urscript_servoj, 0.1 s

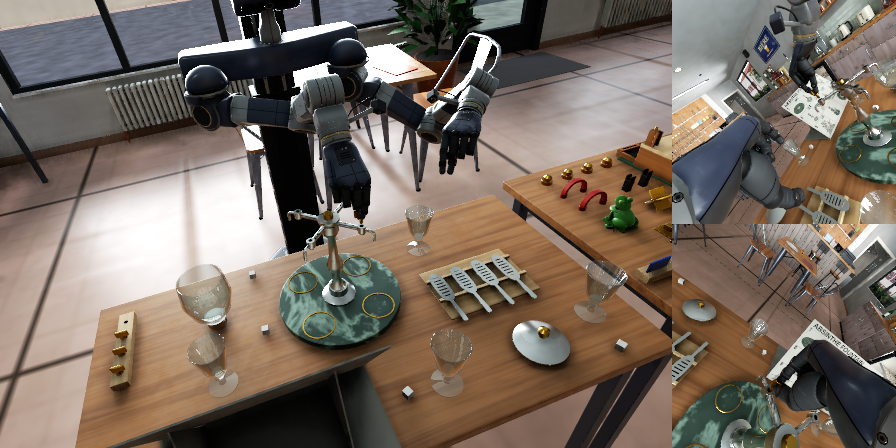R joints -48 92 56 51 -69 -78 2, 657 32 291, 4 0 -100, 100 0 4, 0, tips 17 41 124, 17 56 126, 7 45 63, -10 43 56, -22 42 51. L joints 56 64 -41 83 91 -74 -35, 578 272 281, 36 -36 -86, -61 61 -50, 48, tips 15 -4 124, 15 -89 125, 6 -43 74, -10 -40 66, -21 -39 59. Torso joints 453. Base. Camera 1288 -164 765, -78 18 -61, 30 95 -10
servoj([-0.8407, 1.6025, 0.9779, 0.8928, -1.2126, -1.3557, 0.0331]) # right
rq_move(255) # right
set_thumb([0.017, 0.041, 0.124]) # right
set_index([0.017, 0.056, 0.126]) # right
set_middle([0.007, 0.045, 0.063]) # right
set_ring([-0.010, 0.043, 0.056]) # right
set_little([-0.022, 0.042, 0.051]) # right
servoj([0.9831, 1.1164, -0.7130, 1.4482, 1.5943, -1.2967, -0.6166]) # left
rq_move(129) # left
set_thumb([0.015, -0.004, 0.124]) # left
set_index([0.015, -0.089, 0.125]) # left
set_middle([0.006, -0.043, 0.074]) # left
set_ring([-0.010, -0.040, 0.066]) # left
set_little([-0.021, -0.039, 0.059]) # left
set_torso([0.453])
set_base([0.000, 0.000, 0.0000])

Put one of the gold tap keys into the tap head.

servoj([-0.8672, 1.5734, 0.9640, 0.9384, -1.2172, -1.3302, 0.0392]) # right
set_thumb([0.022, 0.062, 0.115]) # right
set_index([0.020, 0.035, 0.116]) # right
set_middle([0.007, 0.044, 0.063]) # right
set_ring([-0.010, 0.044, 0.056]) # right
set_little([-0.021, -0.039, 0.060]) # left
